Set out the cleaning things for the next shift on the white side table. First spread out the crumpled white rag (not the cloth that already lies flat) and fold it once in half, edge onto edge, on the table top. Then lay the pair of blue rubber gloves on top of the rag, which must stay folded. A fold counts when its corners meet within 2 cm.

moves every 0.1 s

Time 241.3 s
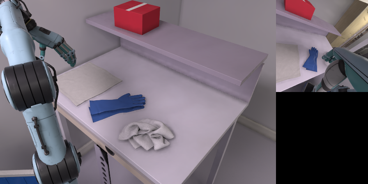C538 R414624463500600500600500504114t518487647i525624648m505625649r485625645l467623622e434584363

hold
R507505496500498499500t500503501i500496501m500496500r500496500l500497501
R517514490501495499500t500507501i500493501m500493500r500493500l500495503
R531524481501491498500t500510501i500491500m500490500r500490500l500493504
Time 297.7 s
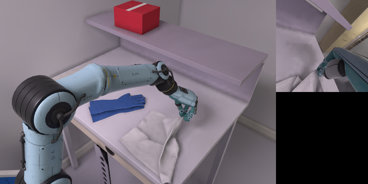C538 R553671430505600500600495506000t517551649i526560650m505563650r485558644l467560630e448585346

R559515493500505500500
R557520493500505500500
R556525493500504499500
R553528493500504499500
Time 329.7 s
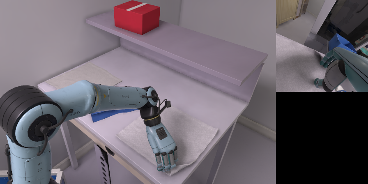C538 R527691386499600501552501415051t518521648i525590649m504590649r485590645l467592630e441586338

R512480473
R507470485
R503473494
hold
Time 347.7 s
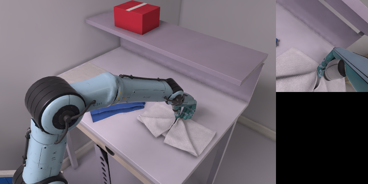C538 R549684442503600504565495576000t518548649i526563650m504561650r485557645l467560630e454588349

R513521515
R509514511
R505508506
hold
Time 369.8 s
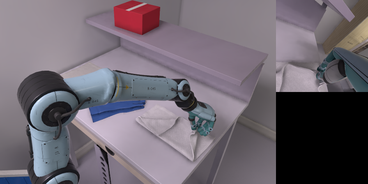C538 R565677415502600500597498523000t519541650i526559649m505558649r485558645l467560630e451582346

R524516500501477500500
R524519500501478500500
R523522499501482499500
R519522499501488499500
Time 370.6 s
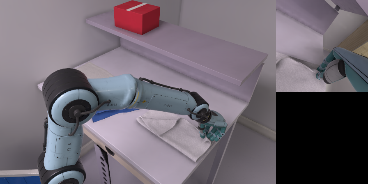C538 R575686415502600501587498548000t519541650i526559649m505557648r485558645l467560630e462583350

hold
hold
hold
Ri498491497
Rt499513495i499499499m499504500r499506500l499506500
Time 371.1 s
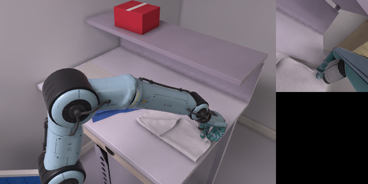C538 R574686415502600501588498548000t519541650i526559649m505557648r485558645l467560630e462583350

Rt499499498i500512501m499514500r500512500l499515501
Rt499489499i500518501m500520501r500526502l500522500
Rt499486500i499519500m500515500r500519500l501514500
Ri499512498m500511500r500509499l501508499
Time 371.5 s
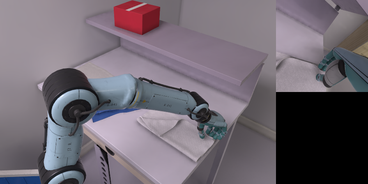C538 R574686415502600501588498548025t518534648i525577651m505576649r485580646l466580631e462583350

Rt500496500i500504499r500502498l501505499
hold
hold
hold
hold
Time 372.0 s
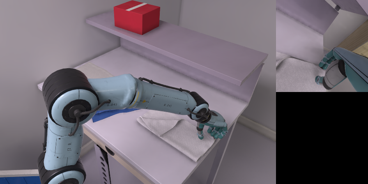C538 R574686415502600501588498548034t518530648i525582650m505581649r485582644l467585630e462583350

R500499500
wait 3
R504500503
R508501505
R514501509
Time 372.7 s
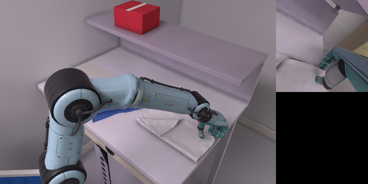C538 R576686416502600501588498548034t518530648i525581650m505581649r485582644l467585630e462584351

R517500511
R521499514
R522497515
R521491514
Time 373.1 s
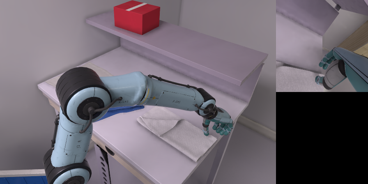C538 R582686420502600501588498548034t518530648i525581650m505581649r485582644l467585630e468585354

R517483511
R506473505500497500500
R493469499500494500500
R479473497501487500500
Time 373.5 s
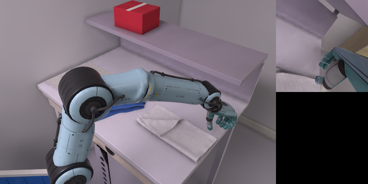C538 R584678422502600501586498551034t518530648i525582650m504581649r485582644l467585630e469585355

R470483497501482499500
R465493498500478500500
R464497499500476500500
R465499500500475500500
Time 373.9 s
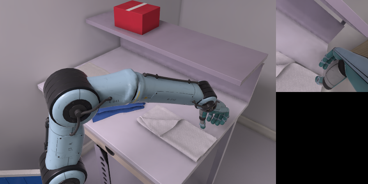C538 R573675421502600501572498570034t518530648i525581650m505581649r485582644l467585630e462583350

R465500500501475500500
R466500500501475500500
R466500500501475501500
R466500500501474501500
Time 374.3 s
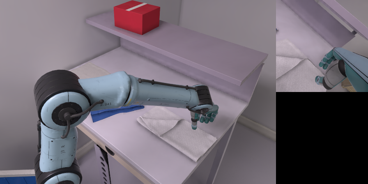C538 R563675421502600502550497586034t518530648i525581650m504581649r485582644l467585630e458583348

R466500500501474501500
R466501501501474501500
R467501501501475501500
R467502501500475501500
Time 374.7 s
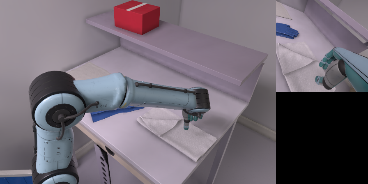C538 R552675422502600503525497597034t518530648i525581650m505581649r485582644l467585630e455583346

R468503501500475501500
R468505501500475501500
R468506502500475501500
R469507503500475501500
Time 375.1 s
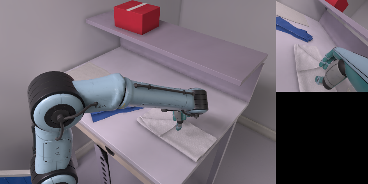C538 R542676422501600503498497600034t518530648i525581650m504581649r485582644l467585630e455583346

R469507503500475501500
R470508503500475501500
R470508503500474501500
R472509503500474501500
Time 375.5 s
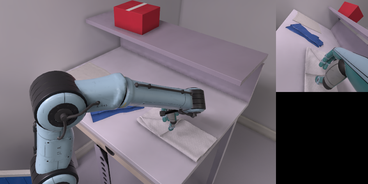C538 R533679423500600503471497596034t518530648i525581650m505581649r485582644l467585630e456583347

R474510503500475501500
R481515502500476501500
R488518501500477501500
R495516501499483501500
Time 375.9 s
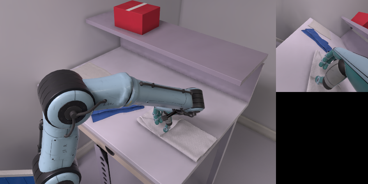C538 R527683424499600503447497585034t518530648i525581650m505581649r485582644l467585630e459584349

hold
hold
R500502500500499501500
hold
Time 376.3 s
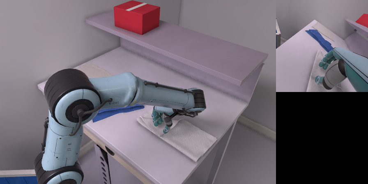C538 R527685424498600503442497582034t518530648i525581650m505581649r485582644l467585630e462584351

R500500499
R500501499
R501505498
R503511498
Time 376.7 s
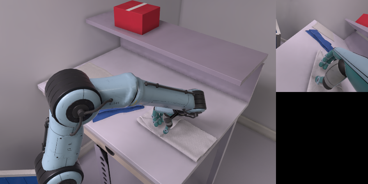C538 R527685424498600503443496582034t518530648i525581650m505581649r485582644l467585630e463584351

R504515497
R503516498
R501512499
hold
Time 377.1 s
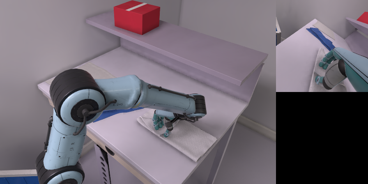C538 R528690423498600503443496582034t518530648i525581650m505581649r485582644l467585630e465585353

hold
hold
hold
R500500501t500503500i500497500m500499501r500499500l500498500
R499500502t500506500i500494500m500496501r500496500l500495500
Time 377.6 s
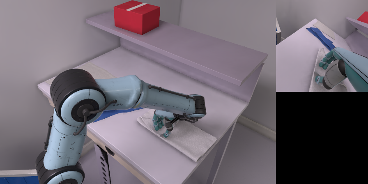C538 R528690423498600503443496582031t518531648i525580650m505581649r485582644l467584630e465585353

R498500503501501500500t500506500i500494500m500495500
R498500503501501501500t500505500i500493500m500494500r500496500l500495500
R498500503t500504500i500493500m500494500r500496500l500495500
R498500503501500501500t500504500i500493500m500495500r500496500l500495500
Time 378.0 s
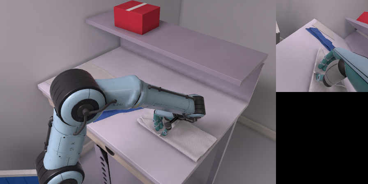C538 R527690424497600504443495582017t518538648i525572650m505573649r485576644l467577630e465585353

R497500503t500504500i500493500m500494500r500496500l500495500
R497500503502500501500t500504500i500493499m500494500r500496500l500496500
R497500503502500501500t500505500i500492499m500494500r500496500l500496500
R498500503502500502500t500505500i500493500m500494500r500496500l500496500
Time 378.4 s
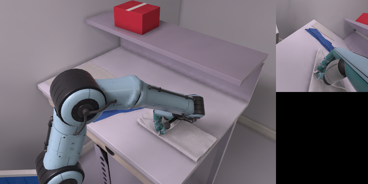C538 R526690426496600505443493582004t518543648i525563650m505566650r485571644l467571630e465585353

R498501503503500502500t500505500i500494500m500494500r500496500l500495500
R498501503503500502500t500505500i500494499m500494500r500496500l500495500
R498500502503500502500t500507499m500494499r500496500l500495500
R499500501t500506498i499496499m500498499r500495500l500495500
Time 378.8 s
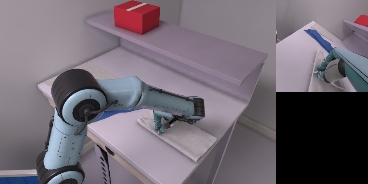C538 R526690427494599508443490582000t518544649i526561650m504560650r485566644l467565630e466585353

Rt500511496i499492497m500498498r500492500l500494500
R500498501t501516495i498489496m501497498r500492500
R500488504499503499500t501519494m501496498
R501477508498506499500
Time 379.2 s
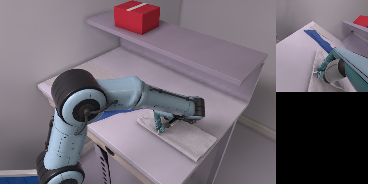C538 R526689427494599508445490583000t518544649i525560649m505559648r485557645l467560630e466585353

R501469514497510498500m500497499
R502468517496512497500i499490496
R501476514497510497500
hold
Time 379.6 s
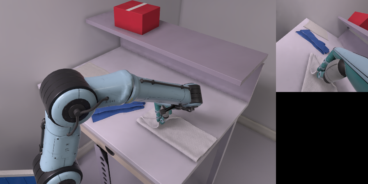C538 R526680431497600505454494588000t518544649i525559649m505559649r485557644l467560630e460584351

hold
R500498501500501500500
hold
R500499500
hold
R500499501500501500500
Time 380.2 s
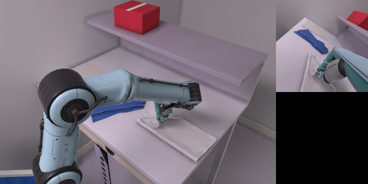C538 R526679432498600505455495589000t518544649i525559649m505559649r485557644l467560630e459584351

R500495508500507500500
R499490516499514500500
R499487522499520500500
R498486525499522500500
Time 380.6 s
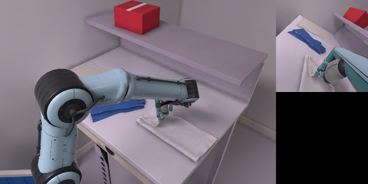C538 R526677436498600504466496594000t518544649i525559649m505559649r485557644l467560630e457583350

R498489526500523500500
R498493527500523499500
R498497527500524499500
R498499527500524499500
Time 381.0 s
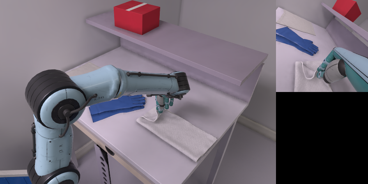C538 R526674444499600503490497599000t518544649i525559649m505559649r485557644l467560630e454583348

R498502527500524500500
R498506527499524500500
R498510527499524500500
R498514527500523499500
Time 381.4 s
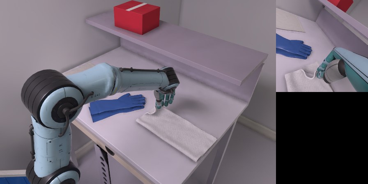C538 R526676452499600502516498599000t518544649i525559649m505559649r485557644l467560630e452583349

R498518527500523499500
R498522527500521499500
R498524524500516499500
R498524519500511499500
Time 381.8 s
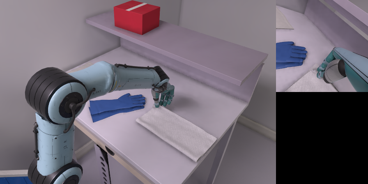C538 R525682460500600501538499592000t518544649i525559649m505559649r485557644l467560630e454583353

R498517512
hold
R499504502
hold
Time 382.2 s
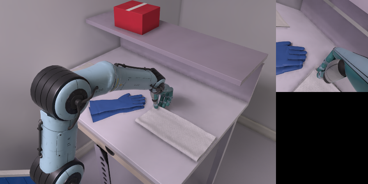C538 R525686463500600501543499590000t518544649i525559649m505559649r485557644l467560630e455584355

hold
hold
Rt501517495i499491497r500501500
Rt501508497i500501500m500506500r499508501l498508501
Rt500491499i501516502m500518501r499520502l498519502
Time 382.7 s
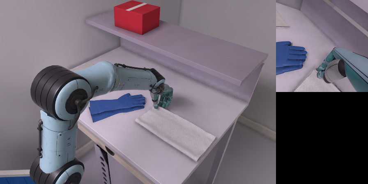C538 R525686463501600501543499590000t518544649i525560649m505560649r485559645l466561630e455584355

Rt500479499i500526501m500523501r499529501l500528501
Rt501477499i500528498m500524500r501520499
Rt500485500i500517498l502510499
Rt500495500i500507499r501506499l501506499
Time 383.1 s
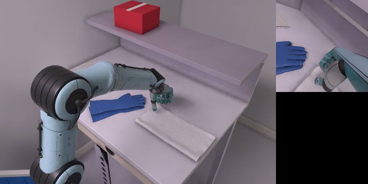C538 R525686463501600501543499590047t518523648i525588649m505587649r485586645l466588631e455584355

Rl501504499
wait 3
R500499500
hold
hold
R500497499
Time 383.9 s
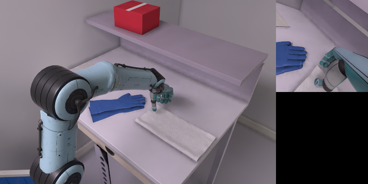C538 R525686463501600501543499590050t518522648i525590649m505590649r485590645l467592630e455584355

R498488496500499500500
R493476493501498500500
R479468490501493500500
R465466489501489500500
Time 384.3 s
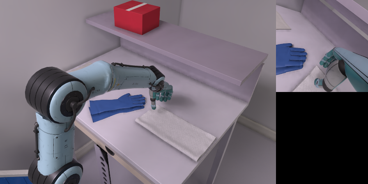C538 R523681462501600502541498591050t518522648i525590649m505590649r485590645l467592630e453583351

R458470490501486499500
R460476492501487499500
R472485495501490500500
R484491497
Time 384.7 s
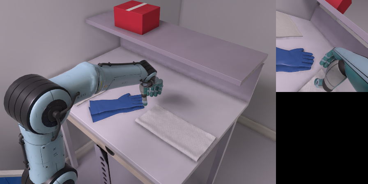C538 R511672459502600503528496596050t518522648i525590649m505590649r485590645l467592630e446582343

hold
hold
hold
hold
Rt500498500i500504500m500501500
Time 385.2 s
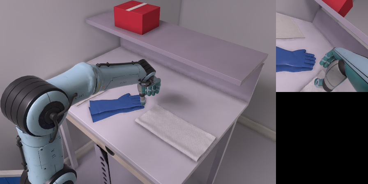C538 R509671459501600504526496597050t518522648i525590649m505590649r485590645l467592630e445582342

Rt500483502i500521498m500512500r500505500l500501500
Rt500459496i500537492m500534495r500519499l499513498
Rt500446483i500551482m500550486r500543491l497533490
Rt501457479i500543479m500545482r500550483l495546478
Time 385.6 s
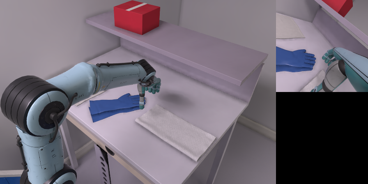C538 R509671459501600504526496597114t518482645i525629641m505623644r485613643l466608627e445582342

Rt497475482m500531482r500542479l497538475
Rt500491491i500510492l501519483
Rt500496495r500510493l501509490
Rl500505493
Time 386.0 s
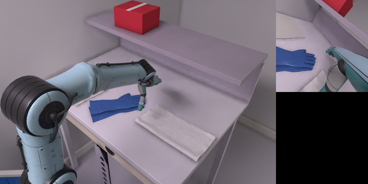C538 R509671459501600504526496597114t518457626i525654625m505654626r485654622l464646603e445582342

R494501502500497500500t500504502i500495504m500496504r500496504l501497504
R483501506500491500500t500507507i500492508m500492508r500491508l503491510
R473502509500486500500t500510510i500489510m500490510r500489510l502494506
R465501512499481500500t500511509i500490509m500490509r500495505l501495505
